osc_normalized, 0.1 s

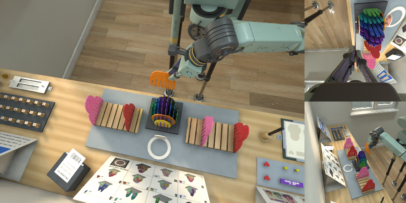R 535 -86 1077, -2 -44 -90, 100 -4 0, 3. Camera 870 -55 1650, -36 -14 -92, -22 97 -6

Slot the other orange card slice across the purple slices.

[0.042, 0.046, -0.010, 0.004, 0.008, 0.017, 1.00]
